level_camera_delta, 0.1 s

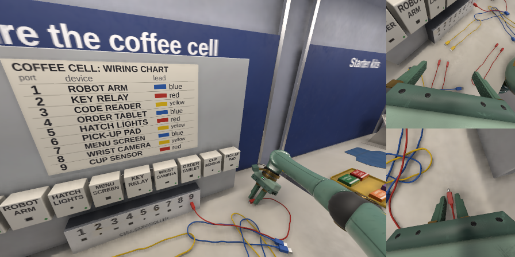R 275 524 501, -47 87 -16, -33 0 94, 21. L -425 325 88, 40 77 50, 77 0 -63, 110. Base. Head -24 20. Camera 541, 0 34 94, 100 0 0

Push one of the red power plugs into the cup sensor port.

R500500500500500500479 L500500500 B500500500
